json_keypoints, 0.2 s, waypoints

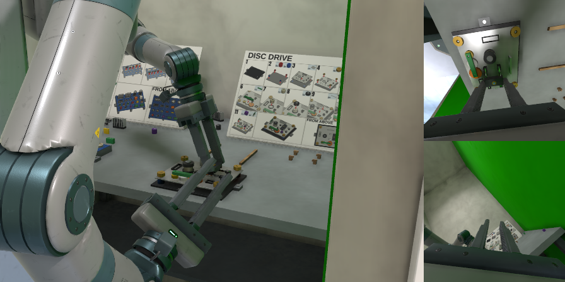R 221 -216 169, 81 36 46, 59 -43 -69, 30. L 382 85 58, 21 -28 -94, 81 59 0, 51. Base. Camera -197 -957 512, 46 83 -31, 88 -48 1
{"right": {"points": [123.9, -259.2, 113.8, 206.3, -204.8, 186.4, 235.7, -226.3, 151.9]}, "left": {"points": [356.8, 118.4, 170.7, 410.4, 106.0, 58.2, 353.0, 63.9, 58.0]}, "base": [0.0, 0.0, 0.000]}

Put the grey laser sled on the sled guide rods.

{"right": {"points": [123.8, -259.3, 113.9, 206.2, -204.8, 186.4, 235.6, -226.4, 151.9]}, "left": {"points": [356.9, 118.5, 162.9, 406.6, 103.3, 50.4, 357.1, 66.9, 50.2]}, "base": [0.1, 0.1, 0.000]}
